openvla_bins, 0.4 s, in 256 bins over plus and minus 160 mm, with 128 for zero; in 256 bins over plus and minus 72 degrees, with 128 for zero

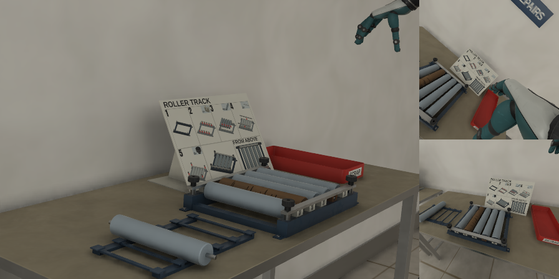R 488 -278 1840, -16 96 25, -84 -26 48, 96, tips 15 -12 123, 21 106 124, 4 106 125, -13 107 122, -28 104 102. Base. Camera 532, 5 -98 -19

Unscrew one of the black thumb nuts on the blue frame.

127 128 128 128 128 128 255 128 128 128 128 128 128 128 128 128 128 128 128 128 128 128 108 206 134
